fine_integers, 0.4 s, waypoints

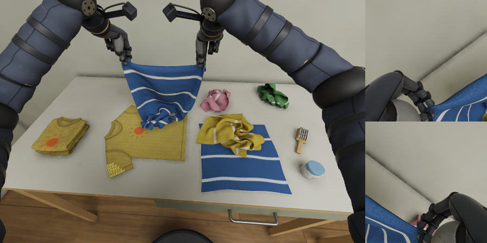R 624 -63 285, 1 0 -100, 100 -6 1, 0, tips 18 43 122, 23 58 125, 5 55 124, -10 43 56, -22 42 51. L 641 198 285, 0 0 -100, -100 6 0, 0, tips 16 -44 122, 23 -59 125, 6 -57 123, -10 -43 56, -22 -42 51. Base. Head 0 49. Camera 128 0 555, 66 0 -75, 0 -100 0
62431,-6258,28546,22799,21552,74,0,1791,4346,12181,2326,5807,12498,504,5497,12381,-1020,4310,5610,-2183,4191,5113,64126,19786,28517,21477,-22907,79,0,1611,-4401,12163,2285,-5923,12461,576,-5730,12347,-989,-4322,5578,-2173,-4158,5098,0,0,0,-6,8499

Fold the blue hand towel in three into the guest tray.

61176,-6250,29098,22749,21693,-28,0,1818,6000,11453,2131,4647,12050,510,4628,11927,-1033,4340,5594,-2112,4100,5182,62585,20049,29111,21607,-22732,-11,31,1750,-6102,11361,2131,-4858,12067,551,-4941,11951,-1002,-4350,5555,-2108,-4076,5162,15,0,-6,-2,8499
